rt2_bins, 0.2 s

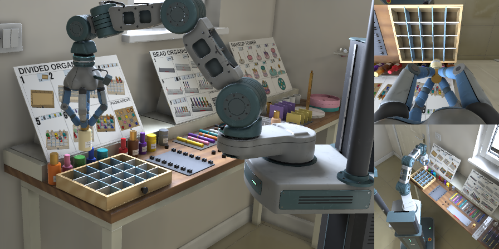R 622 -139 188, 0 0 -100, 100 -1 0, 18, tips 0 -18 157, 18 0 157, 0 19 157, -19 0 157. Base. Camera 512 1222 589, -13 -95 -29, -99 12 5

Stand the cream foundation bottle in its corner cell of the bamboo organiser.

0 140 151 128 128 128 128 250 128 128 128 128 128 128 128 128 128 128 128 128 128 128 128
